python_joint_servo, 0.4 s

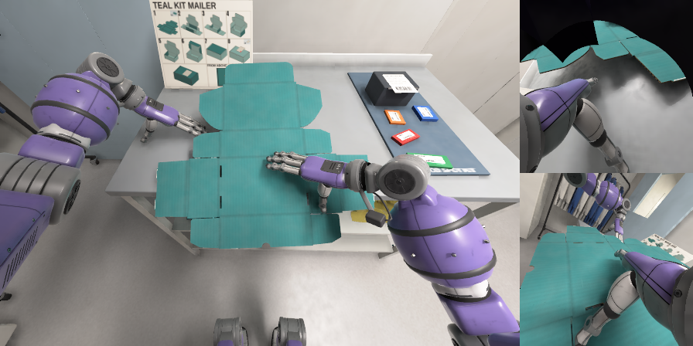R joints 32 31 -8 126 63 -70 -31, 424 -101 831, 15 26 -95, 49 82 30, 96, tips 29 -31 114, 27 143 96, 4 153 102, -18 145 97. L joints 85 31 -27 52 70 -94 -78, 600 277 828, -2 11 -99, -15 98 11, 96, tips 17 31 114, 27 -145 95, 5 -153 102, -18 -145 97. Torso joints 381. Base. Head 0 54. Camera 174 0 1250, 58 0 -81, 0 -100 0
right.servo_j([0.550, 0.545, -0.147, 2.192, 1.104, -1.218, -0.533])
right.gripper.move(0.096)
right.move_thumb(0.029, -0.031, 0.114)
right.move_index(0.027, 0.143, 0.096)
right.move_middle(0.004, 0.153, 0.102)
right.move_ring(-0.018, 0.145, 0.097)
left.servo_j([1.485, 0.534, -0.468, 0.907, 1.226, -1.645, -1.362])
left.gripper.move(0.096)
left.move_thumb(0.017, 0.031, 0.114)
left.move_index(0.027, -0.145, 0.095)
left.move_middle(0.005, -0.153, 0.102)
left.move_ring(-0.018, -0.145, 0.097)
torso.move(0.381)
base.move(0.000, 0.000, 0.000)
head.move(0.001, 0.951)

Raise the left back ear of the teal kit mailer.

right.servo_j([0.549, 0.544, -0.146, 2.187, 1.110, -1.213, -0.542])
right.move_thumb(0.023, -0.029, 0.114)
right.move_index(0.027, 0.143, 0.097)
left.servo_j([1.471, 0.455, -0.495, 0.967, 1.196, -1.624, -1.282])
left.move_index(0.027, -0.145, 0.096)
left.move_middle(0.005, -0.153, 0.103)
left.move_ring(-0.017, -0.144, 0.098)
head.move(0.003, 0.950)
